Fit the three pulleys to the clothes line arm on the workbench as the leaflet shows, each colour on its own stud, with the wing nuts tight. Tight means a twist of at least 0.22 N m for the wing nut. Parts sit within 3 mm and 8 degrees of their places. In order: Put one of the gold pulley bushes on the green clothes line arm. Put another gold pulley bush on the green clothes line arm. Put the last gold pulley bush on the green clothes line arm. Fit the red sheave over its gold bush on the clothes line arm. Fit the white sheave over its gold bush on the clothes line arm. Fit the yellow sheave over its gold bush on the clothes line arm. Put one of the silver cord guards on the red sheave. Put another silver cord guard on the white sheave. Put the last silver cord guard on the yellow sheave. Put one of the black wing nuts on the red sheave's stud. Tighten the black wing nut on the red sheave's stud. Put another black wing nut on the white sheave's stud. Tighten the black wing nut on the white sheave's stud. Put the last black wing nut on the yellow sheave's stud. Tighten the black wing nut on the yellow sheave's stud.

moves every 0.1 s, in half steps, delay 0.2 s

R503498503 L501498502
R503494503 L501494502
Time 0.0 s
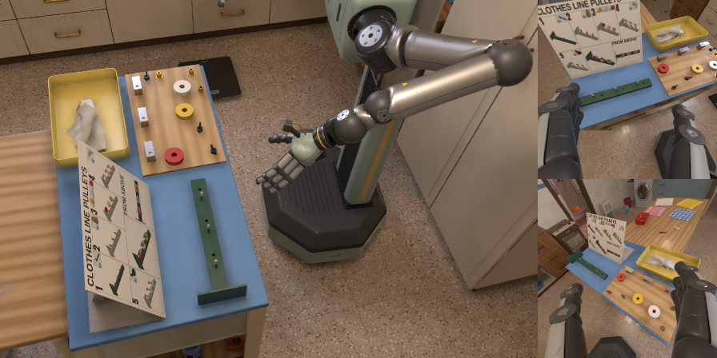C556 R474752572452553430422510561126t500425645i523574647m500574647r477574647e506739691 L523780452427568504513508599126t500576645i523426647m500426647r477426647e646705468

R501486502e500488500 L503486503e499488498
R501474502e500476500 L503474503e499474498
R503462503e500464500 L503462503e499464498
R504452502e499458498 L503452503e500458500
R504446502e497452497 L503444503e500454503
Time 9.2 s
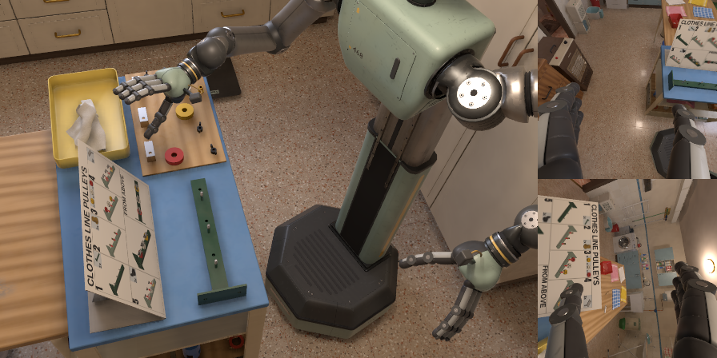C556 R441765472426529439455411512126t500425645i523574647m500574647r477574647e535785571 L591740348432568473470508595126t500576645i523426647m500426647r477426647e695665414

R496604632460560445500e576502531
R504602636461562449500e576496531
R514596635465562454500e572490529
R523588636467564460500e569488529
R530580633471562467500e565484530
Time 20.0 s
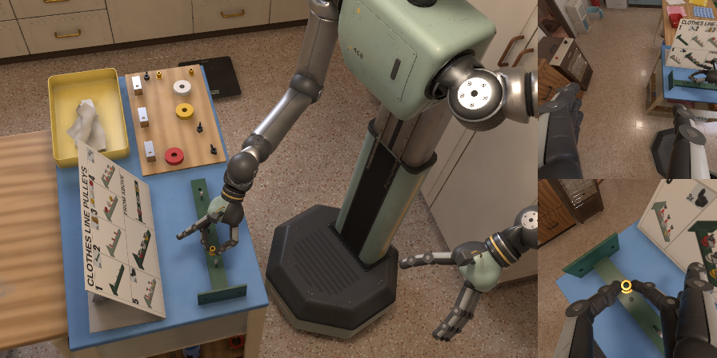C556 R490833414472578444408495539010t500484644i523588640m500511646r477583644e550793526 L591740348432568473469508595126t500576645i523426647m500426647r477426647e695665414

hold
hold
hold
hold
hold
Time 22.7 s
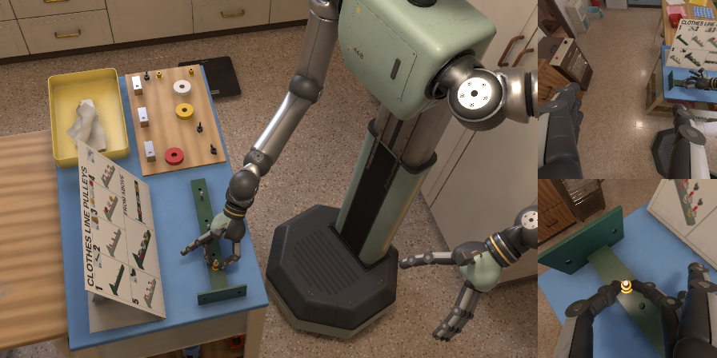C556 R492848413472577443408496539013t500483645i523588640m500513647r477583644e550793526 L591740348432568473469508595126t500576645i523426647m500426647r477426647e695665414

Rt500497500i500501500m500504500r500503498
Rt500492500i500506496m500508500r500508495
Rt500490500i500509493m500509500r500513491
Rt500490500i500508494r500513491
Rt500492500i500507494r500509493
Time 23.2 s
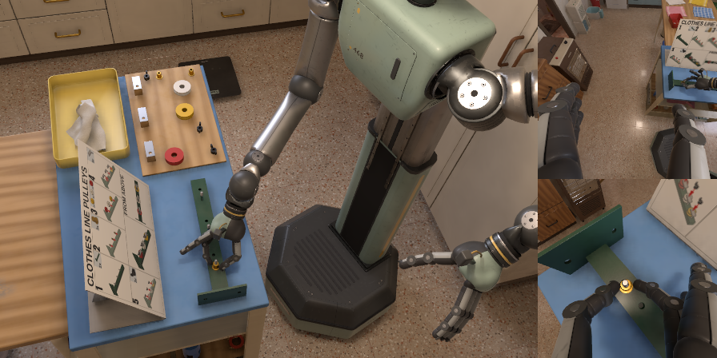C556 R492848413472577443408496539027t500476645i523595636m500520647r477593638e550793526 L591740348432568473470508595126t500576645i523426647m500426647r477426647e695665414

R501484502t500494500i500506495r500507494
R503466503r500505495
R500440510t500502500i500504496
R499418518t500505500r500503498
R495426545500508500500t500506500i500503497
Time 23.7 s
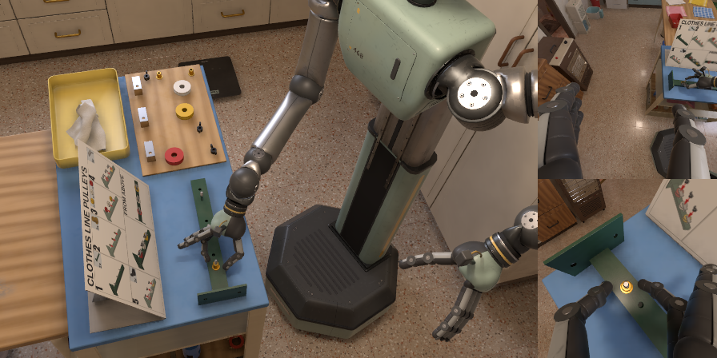C556 R492841414472577443408496539036t500469645i523600632m500523647r477601631e551793527 L591740348432568473470508595126t500576645i523426647m500426647r477426647e695665414

R492456579500522500500i500504496e508506561
R488480603500530500500i500504496e504506584
R487492608498530501500
R487498608498530501500
R486498607500530500500
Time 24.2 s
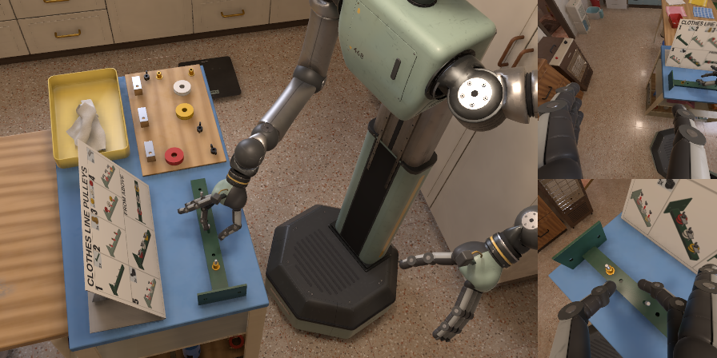C556 R489830438460577450419496558030t500475645i523599632m500523647r477603629e554794544 L591740348432568473470508595126t500576645i523426647m500426647r477426647e695665414

R486500607501530502500e500488577
R486500607501530502500i500504496e498484577
R486500609500530500500e502482573
R484498608500530500500
R484498611501530502500i500504496
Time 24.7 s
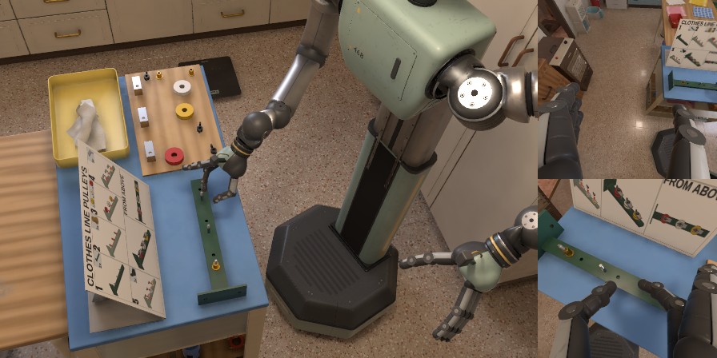C556 R485830467448577463438496578030t500475645i523599633m500523647r477603629e557791564 L591740348432568473470508595126t500576645i523426647m500426647r477426647e695665414

R484500608501530502500
R486500607501530502500e519478552
R484500611501530502500i500504496e520476553
R483500609498530501500e523474551
R483500606498530501500e525474544
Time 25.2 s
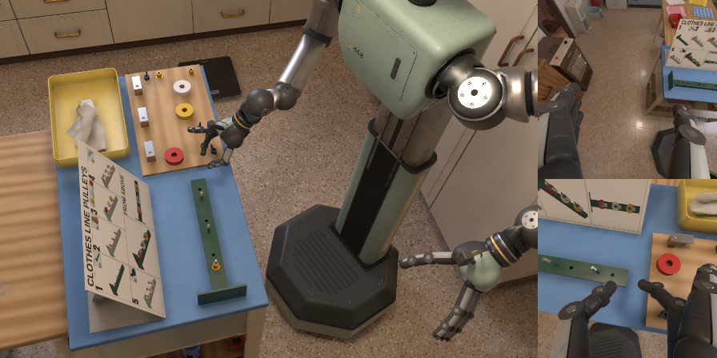C556 R482830493440577478459495591030t500475645i523598633m500523647r477603629e562785580 L591740348432568473470508595126t500576645i523426647m500426647r477426647e695665414

R484500611501530502500e524472542
R484498608501530502500i500504496e524472540
R483500609500530500500e524470540
R483500609500530500500t500499500m500501500e525468537
R484500608501530502500e524470532
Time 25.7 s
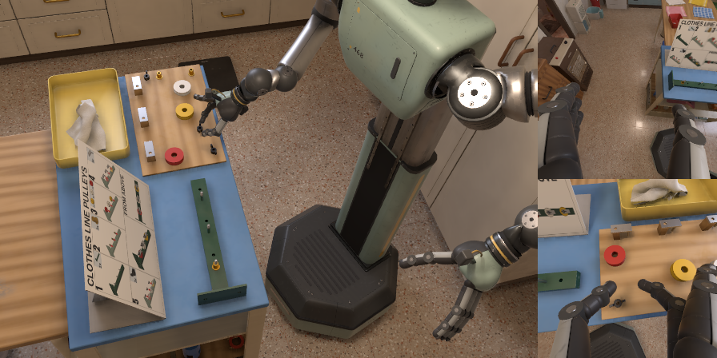C556 R478830523436576495486495599030t500475645i523598633m500523647r477603629e569777592 L591740348432568473470508595126t500576645i523426647m500426647r477426647e695665414

R485498605501528502500i500504496e524470530
R483500609500530500500e526472525
R483500609500530500500e528474519
R483500606500530500500e528480513
R483500606500530500500i500504496e529486505
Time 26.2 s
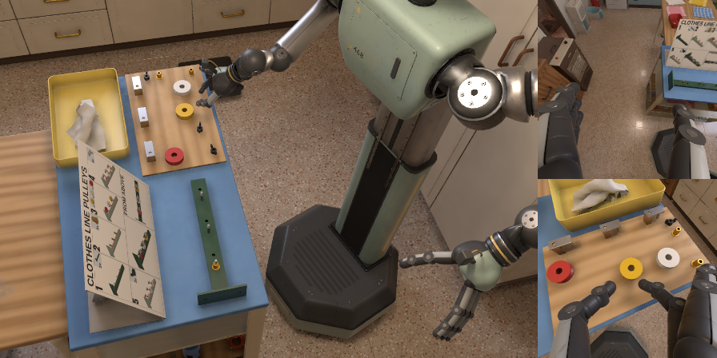C556 R474829552436576513514495599032t500474645i523598634m500524647r477603629e577769600 L591740348432568473470508595126t500576645i523426647m500426647r477426647e695665414

R483500606500530500500e530494496
R483498606501530502500e527502489
R485502605501528502500e519510485
R485506599500528500500e511514481
R488522574500522500500i500504497e500514484
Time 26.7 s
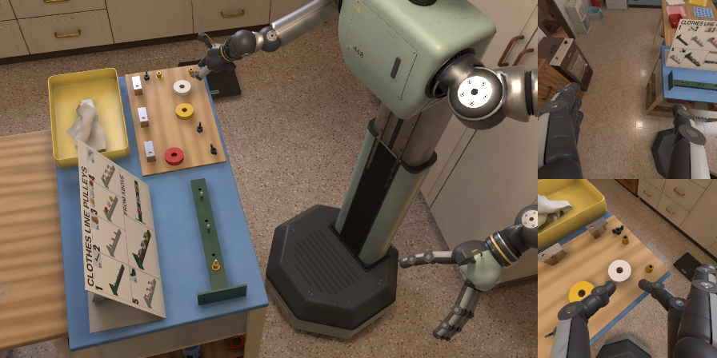C556 R470830581442576530541495591032t500474645i523597634m500524647r477603629e584768598 L591740348432568473470508595126t500576645i523426647m500426647r477426647e695665414

R491542546500512500500e490512490
R495548522
R498544510i500504496
R498528501
Ri500504497
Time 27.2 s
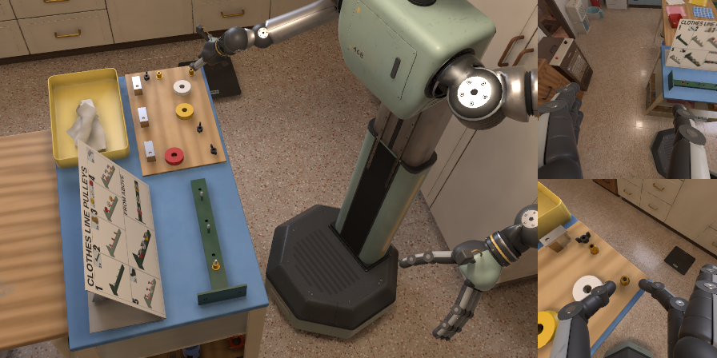C556 R469840593446576536550495586032t500474645i523600632m500524647r477603629e583771595 L591740348432568473470508595126t500576645i523426647m500426647r477426647e695665414

hold
hold
Ri500501499
hold
hold
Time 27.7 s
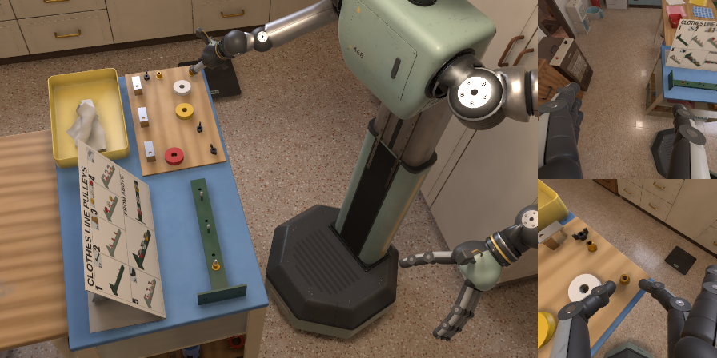C556 R469841593446576536550495586032t500474645i523602629m500524647r477603629e583771595 L591740348432568473470508595126t500576645i523426647m500426647r477426647e695665414

R500502500500502500500
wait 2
R490510503
R481522508
R478530510e476510496
R479536509e475508497
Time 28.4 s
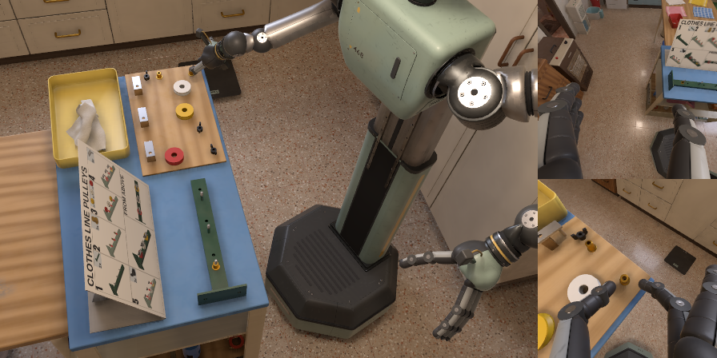C556 R467843593446576537551495586032t500474645i523602629m500524647r477603629e580773594 L591740348432568473469508595126t500576645i523426647m500426647r477426647e695665414

R487534506
R495528504t500502500m500498500
R501518502t500505500m500495500
hold
Rt500505500m500495500
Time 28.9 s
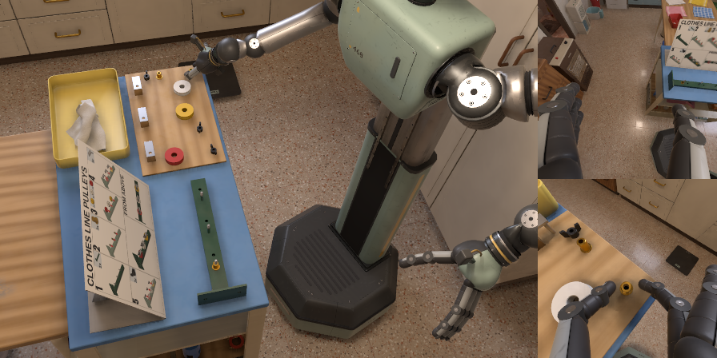C556 R464852595446576537551495586029t500476645i523602629m500522647r477603629e576775592 L591740348432568473470508595126t500576645i523426647m500426647r477426647e695665414

R500500500t500505500m500495500
Rt500505500m500495500
Rt500505500m500495500
Rt500505500m500495500
Rt500505500m500495500
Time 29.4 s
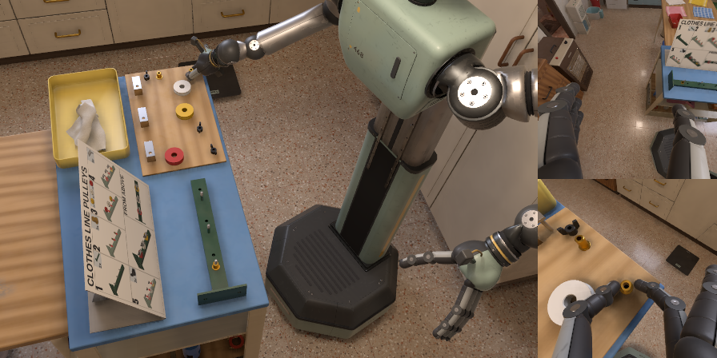C556 R464852595446576537551495586016t500482645i523602629m500516647r477603629e576775592 L591740348432568473470508595126t500576645i523426647m500426647r477426647e695665414

Rt500501500m500497499
R500498500t500505498i500497502m500490496r500497503
R500482500t500509496i500494505m500484492r500494505
R501460502t500511495i500494505m500482492
R502434499t500512495i500494505m500482492r500494505e515484516
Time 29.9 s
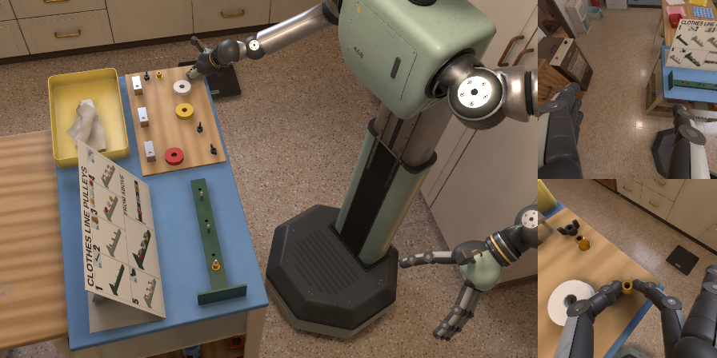C556 R464850595446576537551495586011t500484645i523600631m500513647r477601631e577775592 L591740348432568473470508595126t500576645i523426647m500426647r477426647e695665414

R502416493500498500500i500494505r500494505e518482516
R505416471500490500500i500493505r500494505e520484512
R510436443500482500500i500493504r500493505e516486510
R513462417500476500500i500493504e507484515
R515488403500472500500i500493504e495484519
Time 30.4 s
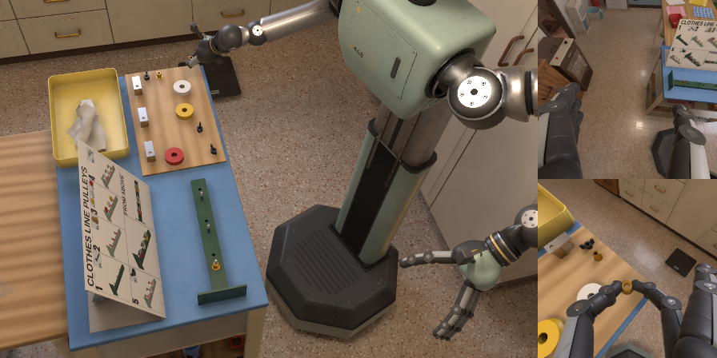C556 R465831588443576533544495589010t500485645i523590639m500512646r477592638e582771596 L591740348432568473469508595126t500576645i523426647m500426647r477426647e695665414

R516500399500470500500i500493504r500498501e485488520
R517502397500468500500i500493504r500498501e481492515
R517502397500468500500e476498509
R517500397500470500500i500496502r500497502e471504503
R517500397500470500500e472510497
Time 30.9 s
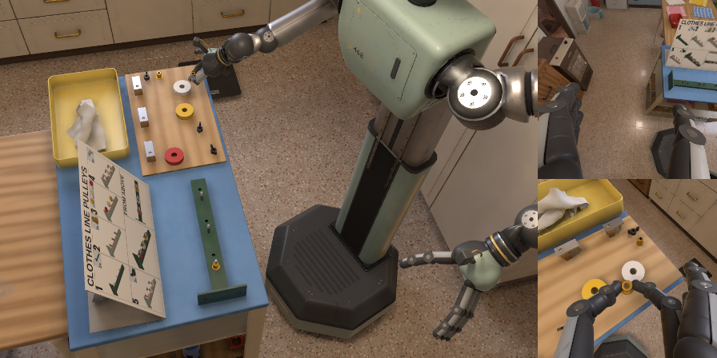C556 R468829563437576518521494598010t500485645i523582644m500512646r477587641e578768600 L591740348432568473469508595126t500576645i523426647m500426647r477426647e695665414

R516500399500470500500e472514491
R517502397500468500500e472518487
R516502399500470500500e472522481
R516500399500470500500e471524477
R516500399500470500500e471526474
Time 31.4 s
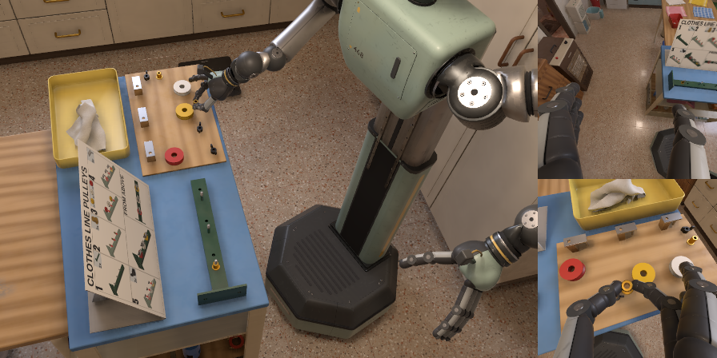C556 R473830531435576498489494599010t500485645i523579645m500512646r477585643e569772597 L591740348432568473469508595126t500576645i523426647m500426647r477426647e695665414

R517500397499468498500e472526471
R516500399499470498500e472526469
R517500397500468500500e471526464
R516500399500468500500e473526460
R517500397499468498500e473526457
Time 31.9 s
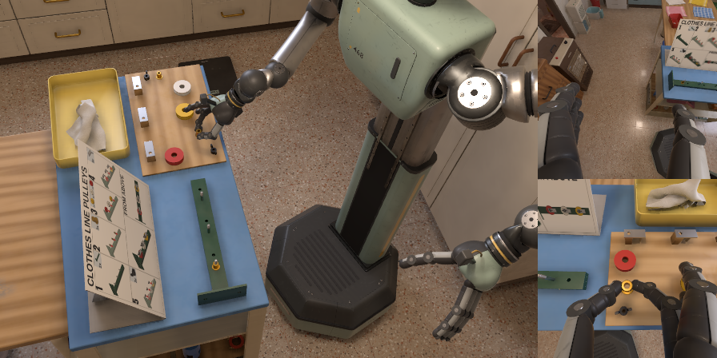C556 R476830506438576481464494593010t500485645i523579645m500512646r477585643e561780589 L591740348432568473469508595126t500576645i523426647m500426647r477426647e695665414

R515500401499470498500
R516500399500470500500
R516500399500470500500
R515500401499470498500e481522441
R515498398499468498500e481522438
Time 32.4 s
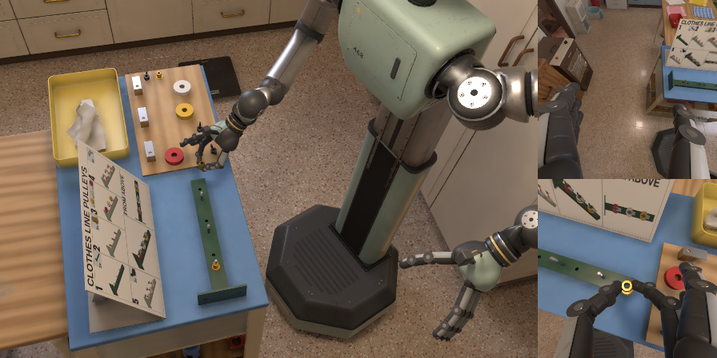C556 R481830474447576463437493577010t500485645i523579645m500512646r477585643e554787575 L591740348432568473469508595126t500576645i523426647m500426647r477426647e695665414

R516498399499468498500e483522431
R516500402499470498500
R514504412499472498500
R511508424497474500500
R508518455498484501500
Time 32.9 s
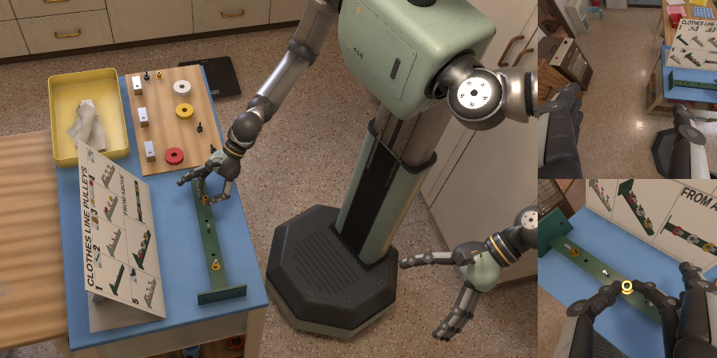C556 R484830449459576450419494558010t500485645i523579645m500512646r477585643e548793556 L591740348432568473469508595126t500576645i523426647m500426647r477426647e695665414

R503526485
R500518500
hold
hold
hold
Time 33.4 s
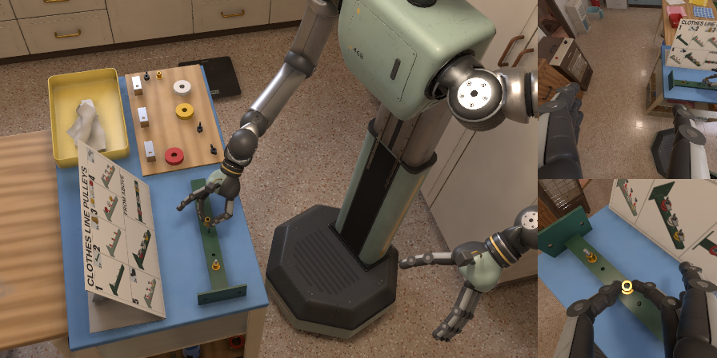C556 R485835440463576446414494550010t500485645i523579645m500512646r477585643e547793552 L591740348432568473469508595126t500576645i523426647m500426647r477426647e695665414

hold
hold
hold
R501498504
hold
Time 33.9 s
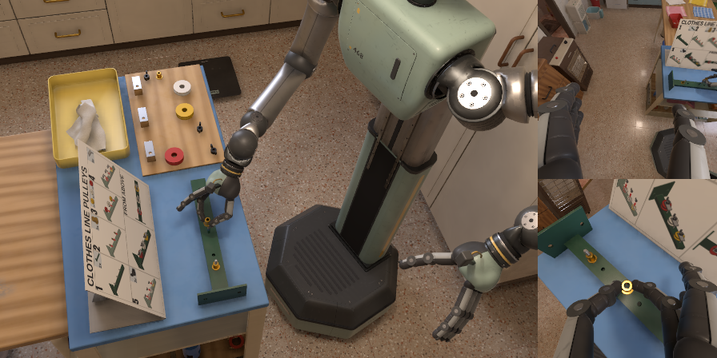C556 R485835439463576446414494550010t500485645i523579645m500512646r477585643e547793552 L591740348432568473470508595126t500576645i523426647m500426647r477426647e695665414

R503498503
hold
hold
R501502504499500496500
R503506503498500494500
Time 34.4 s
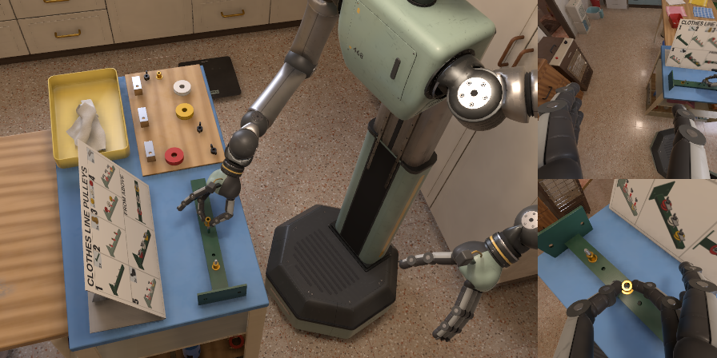C556 R486835440463576446414494550010t500485645i523579645m500512646r477585643e547793552 L591740348432568473469508595126t500576645i523426647m500426647r477426647e695665414

R503510503
R500514503
R500516503
R500518503
R500520503
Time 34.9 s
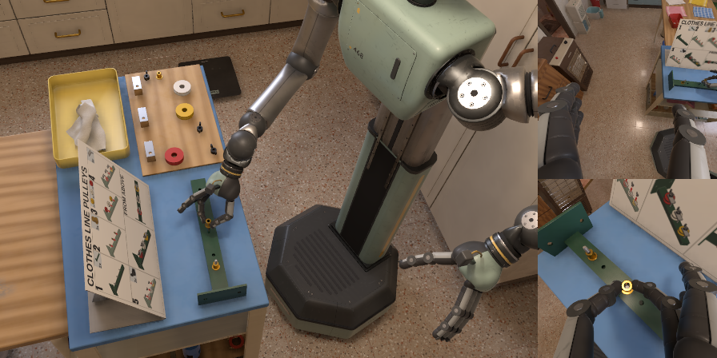C556 R486839440465576445414497550010t500485645i523579645m500512646r477585643e549793551 L591740348432568473470508595126t500576645i523426647m500426647r477426647e695665414

R501524504e494498502
R500524503e494498502
R500524503t500512495i500499500m500483493r500501499e497500500
R501524502e499500498
R500520503t500509496m500487495
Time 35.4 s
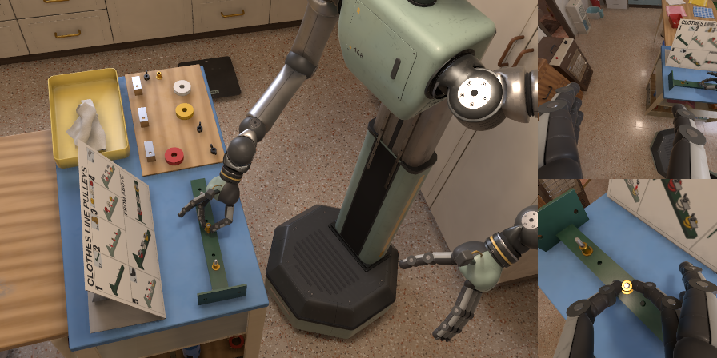C556 R486846440465576445414497550010t500485645i523578645m500512646r477585642e548793551 L591740348432568473470508595126t500576645i523426647m500426647r477426647e695665414

R500512503t500503499i500501500m500495498r500500501
R500504503t500499500m500500499
Rm500501500
Rt500499500
Rt500499500m500501500
